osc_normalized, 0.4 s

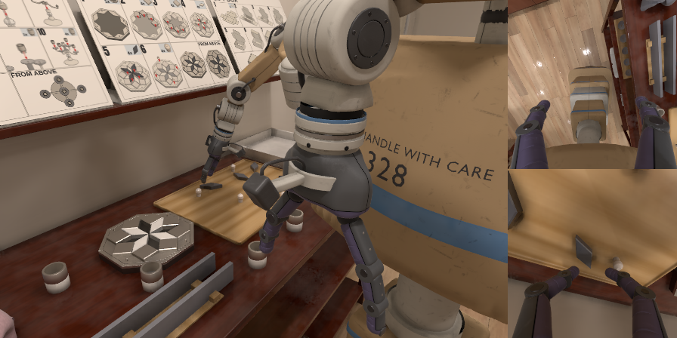R -14 -715 817, 21 -28 -94, 82 58 1, 39, tips 0 -28 146, 0 27 147. L 283 -32 1032, 0 0 -100, 0 -100 0, 126, tips 0 75 146, 0 -74 147. Base. Camera 513 140 1276, -59 -70 -40, -77 64 1

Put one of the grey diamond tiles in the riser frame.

[-0.067, -0.022, -0.129, -0.005, 0.002, -0.036, 0.38, 0.000, 0.000, 0.000, 0.000, 0.000, 0.000, 0.000, 0.000, 0.000, 0.000, 0.000, 0.000, -1.00, 0.000, 0.000, 0.000, 0.000, 0.000, 0.000, 0.000, 0.000, 0.000]
